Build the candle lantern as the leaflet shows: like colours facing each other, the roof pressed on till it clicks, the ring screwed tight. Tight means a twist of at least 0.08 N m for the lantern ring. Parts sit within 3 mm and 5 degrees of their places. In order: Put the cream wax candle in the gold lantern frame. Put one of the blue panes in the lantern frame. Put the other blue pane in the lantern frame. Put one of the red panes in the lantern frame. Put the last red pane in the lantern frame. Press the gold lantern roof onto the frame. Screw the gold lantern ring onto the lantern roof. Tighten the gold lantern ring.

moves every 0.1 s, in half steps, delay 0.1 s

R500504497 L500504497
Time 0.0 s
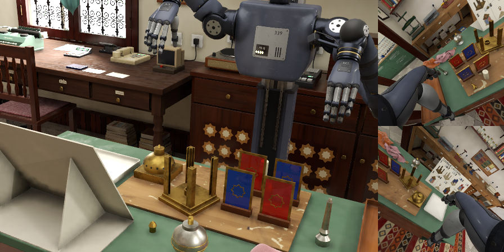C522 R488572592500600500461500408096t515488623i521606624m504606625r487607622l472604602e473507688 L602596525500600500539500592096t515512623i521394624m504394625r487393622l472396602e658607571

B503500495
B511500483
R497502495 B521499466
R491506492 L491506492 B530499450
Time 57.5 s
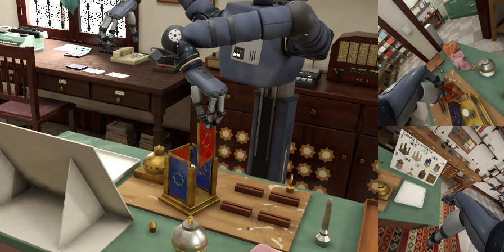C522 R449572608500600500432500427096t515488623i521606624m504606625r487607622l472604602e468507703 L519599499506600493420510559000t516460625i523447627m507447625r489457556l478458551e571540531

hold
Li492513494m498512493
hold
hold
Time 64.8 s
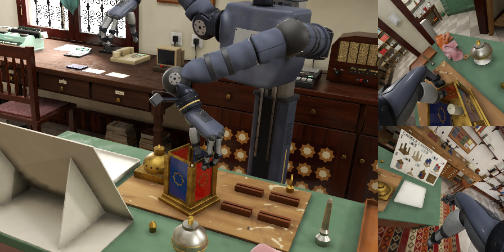C522 R449572608500600500432500427096t515488623i521606624m504606625r487607622l472604602e468507703 L518626499503600494420506560001t515462625i525446626m507444626r489457556l478458551e568551529

L499462499t500499500i499501500m500501500
L496448502t500504500i499496500m500496500r500500501
L489446509t500512499i500485500m500489499r500501502l500501501
L469460534500502500500t500520499i500477500m500481499r500502506l501502505e491466513
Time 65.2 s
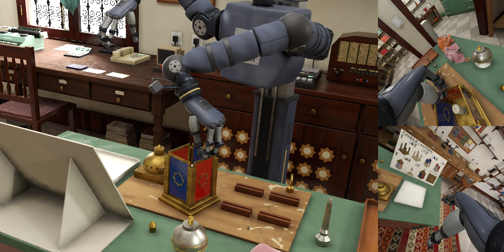C522 R449572608500600500432500427096t515488623i521606624m504606625r487607622l472604602e468507703 L518616500503600494420506560006t515464625i524444626m507442626r490457556l478458551e570547529

L450480563501506501500t500516500i500483499r500501504l500502504e473472521
L438502579503508500500m499491500r500501506l501502506
L435516582504510501500r500501505
L437524583504510501500l501501504
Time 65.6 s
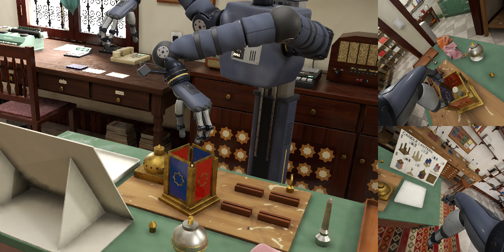C522 R449572608500600500432500427096t515488623i521606624m504606625r487607622l472604602e468507703 L507613514502600495423505564043t515482625i524424625m506424625r490459562l478461556e563544533

L438526584504510501500
L438528584504510501500r500500501e449504540
L437530583504508501500
L446538570503508503500
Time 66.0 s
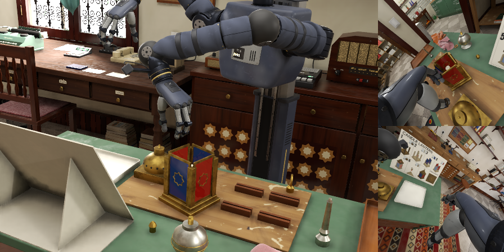C522 R450572607500600500432500427096t515488623i521606624m504606625r487607622l472604602e468507703 L494618532501600498428502569043t515482625i524424625m506424625r490460566l479461559e551547541

L459546552503508503500
L476546527503506503500
L489540509501504501500
L496524499
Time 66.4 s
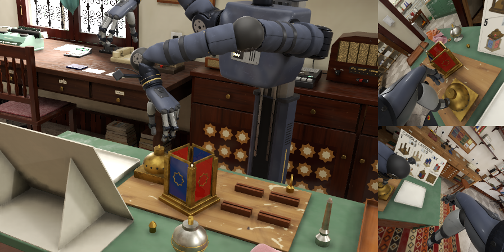C522 R449572608500600500432500427096t515488623i521606624m504606625r487607622l472604602e468507703 L487626542500600499431500573043t515482625i524424625m506424625r490460566l479461559e543553548

hold
hold
hold
hold
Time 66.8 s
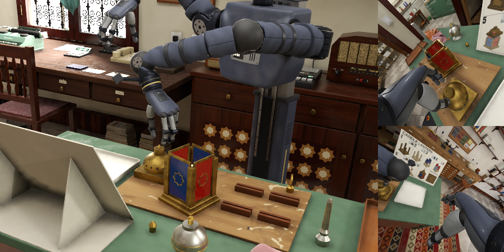C522 R449572608500600500432500427096t515488623i521606624m504606625r487607622l472604602e468507703 L487628542500600499432500573043t515482625i524424625m506424625r490460566l479461559e542555548

hold
L498516496503500500500e506512490
L498528496t500495500i500504500m500504500e508522488
L497540495t500494500i500505500m500505500e502522494
L496542496t500494500i500505500e501526496
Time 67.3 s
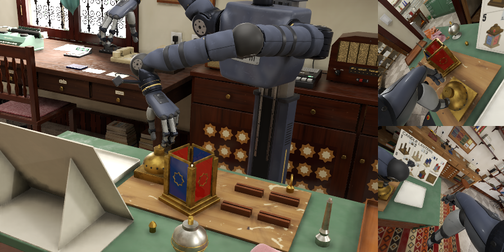C522 R449572608500600500432500427096t515488623i521606624m504606625r487607622l472604602e468507703 L487630542500600500431500573042t515482625i524425625m506425625r490460566l479461559e543558547

L496536499t500494499i500505500m500505500e501526496
L499526499t500495499i500505500m500505500e508520491
Lt500495500i500505500m500505500
L500508497t499501500i500505500m500505500
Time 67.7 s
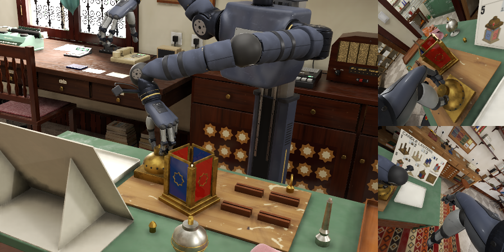C522 R449572608500600500432500427096t515488623i521606624m504606625r487607622l472604602e468507703 L486637542500600500432500573028t516475624i524432625m506431625r490460566l479461559e542565547

Lt500498500i500502500m500501500
L497504497t501489497i499504498m500504498r500500498l500499499
Lt502481495i499507498m500506497r500500497l501500497
Lt502479494i499508498m500508497
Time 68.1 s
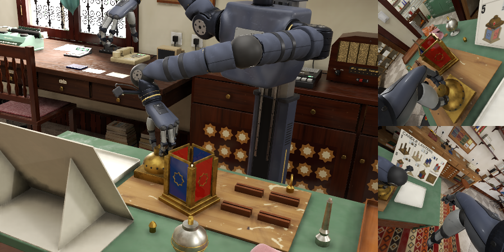C522 R450572608500600500432500427096t515488623i521606624m504606625r487607622l472604602e468507703 L487637542500600500431500573027t515475625i524434625m506433625r490460565l479461559e542565547

Lt502480494i499510498m500509497r500500497l501499497
Lr500500497l501499497
L498498496i498510497
L498478496501502499500r500499497l500500498
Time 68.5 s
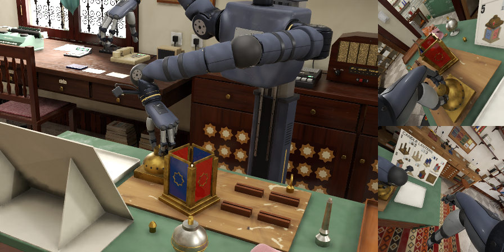C522 R449572608500600500432500427096t515488623i521606624m504606625r487607622l472604602e468507703 L486637542500600500432500573024t515473624i524434626m506434625r490460561l479460555e542565547

L498452496501506499500
L498424496500510500500r500499497l500500498
L500402494500512500500
L502394494500512500500e526422489
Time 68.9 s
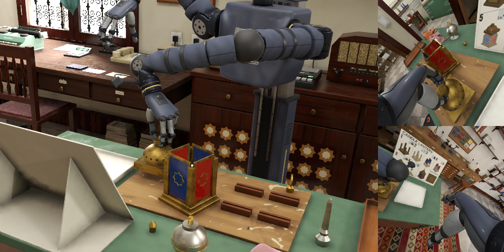C522 R449572608500600500432500427096t515488623i521606624m504606625r487607622l472604602e468507703 L486625542500600500436500576024t516473624i524434625m506434625r490459558l479460553e545556545

L506396490500512500500r500499499l500499499e530404497
L517404472500514500500e542412489
L527414454501514499500e555430477
L540438434503512500500r500499499l500499499e567452463
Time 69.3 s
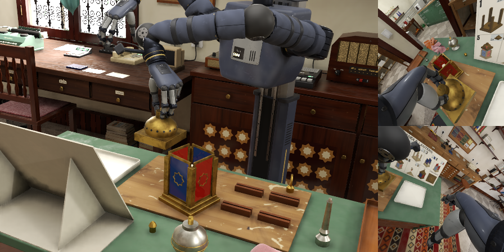C522 R449572608500600500432500427096t515488623i521606624m504606625r487607622l472604602e468507703 L488605539500600500442500582024t516473624i524434625m506434625r490458557l478459552e550543544

L549462415500512500500e577462459
L554490403500514500500e579464463
L554504406500514500500e579472466
L552510415500512500500e575486467
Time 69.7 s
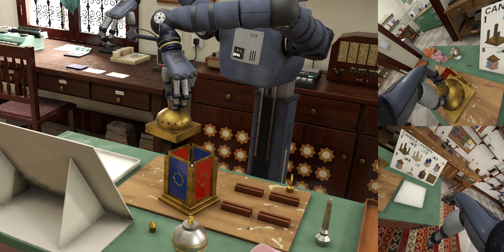C522 R449572607500600500432500427096t515488623i521606624m504606625r487607622l472604602e468507703 L499595523500600501451499587024t516473624i524434625m506434625r490458556l478459551e564535536

L544510427500510500500e566494471
L532508446500508500500
L522510466
L510508482
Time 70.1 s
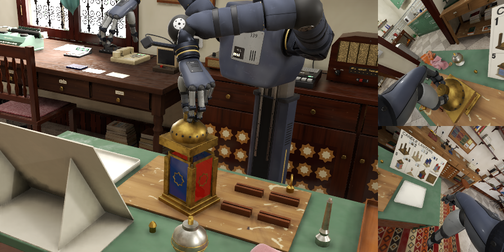C522 R450571607500600500432500427096t515488623i521606624m504606625r487607622l472604602e468507703 L509597508500600501458499591024t516473624i524434625m506434625r490458556l478458551e576535530

hold
hold
hold
hold
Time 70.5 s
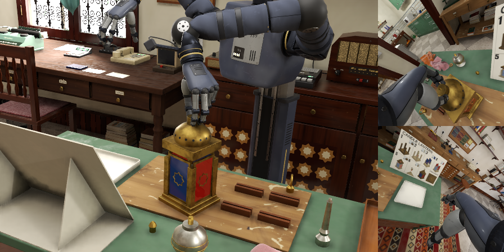C522 R449572608500600500432500427096t515488623i521606624m504606625r487607622l472604602e468507703 L510598506500600501458499591024t516473624i524434625m506434625r490458556l478459551e577535530

L500502497500502500500
L500508497
L498520496499502501500
L500530494499502501500
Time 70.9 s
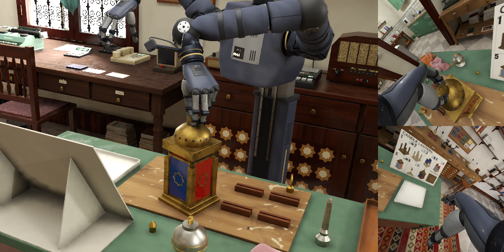C522 R449572608500600500432500427096t515488623i521606624m504606625r487607622l472604602e468507703 L510599506500600500459500591024t516473624i524434625m506434625r490458556l478459551e578535529

L501528496
L500520497
hold
hold
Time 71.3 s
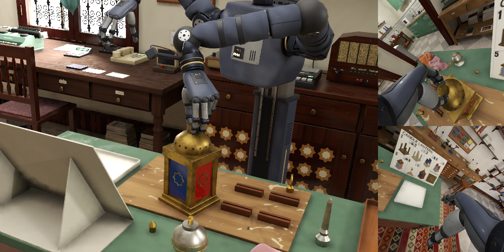C522 R449572607500600500432500427096t515488623i521606624m504606625r487607622l472604602e468507703 L510604505499600500460500591024t516473624i524434625m506434625r490458556l478459551e578538528

hold
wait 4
L500504500
L500508500
L499510499
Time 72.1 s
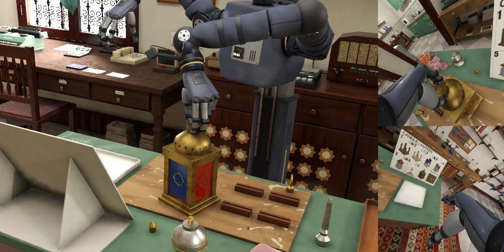C522 R449572608500600500432500427096t515488623i521606624m504606625r487607622l472604602e468507703 L510603506499600500460500591024t516473624i524434625m506434625r490458556l478459551e578538528

L499510499
hold
L499504499
hold
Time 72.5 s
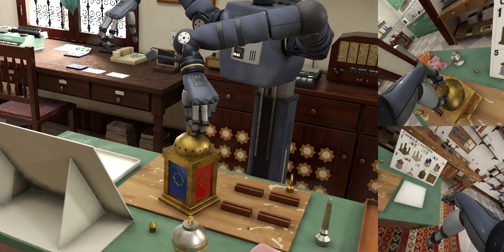C522 R449572608500600500432500427096t515488623i521606624m504606625r487607622l472604602e468507703 L510605506499600500460500591024t516473624i524434625m506434625r490458556l478458551e578539528

hold
L497506497
L497510497
L497512497
L500514497
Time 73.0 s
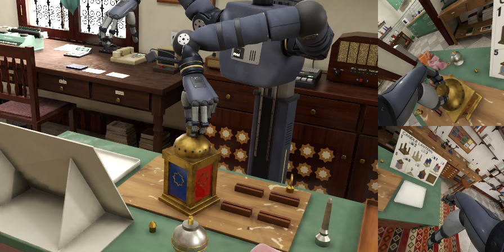C522 R449572608500600500432500427096t515488623i521606624m504606625r487607622l472604602e468507703 L510606506499600500460500591024t516473624i524434625m506434625r490458556l478458551e577539528

L500514497
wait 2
L500504497
L500496497
L500496497e510482504
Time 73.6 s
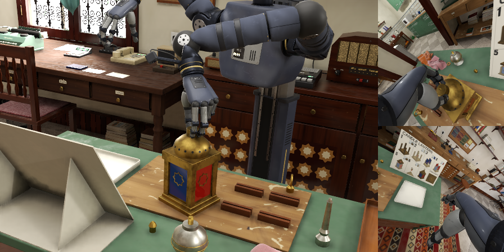C522 R449572608500600500432500427096t515488623i521606624m504606625r487607622l472604602e468507703 L510606506499600499460500592024t516473624i524434625m506434625r490458556l478458551e577539528

L499496499
hold
hold
Lt501485496i499508498m500507498
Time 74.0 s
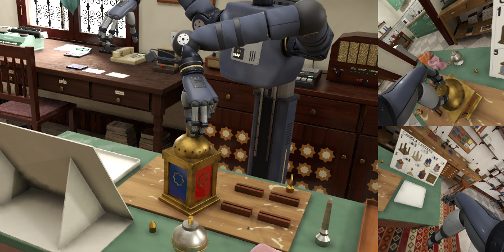C522 R449572607500600500432500427096t515488623i521606624m504606625r487607622l472604602e468507703 L510606506499600500460500592024t516473624i524434625m506434625r490458556l478459551e577538529

L499496499t500495499i500503499m500502499
L499494499t500501500i500499500m500499500
L499490499t500502500i500498500m500498500
L497478497t500503500i500497500m500497500
L497466497t500504500i500496500m500496500
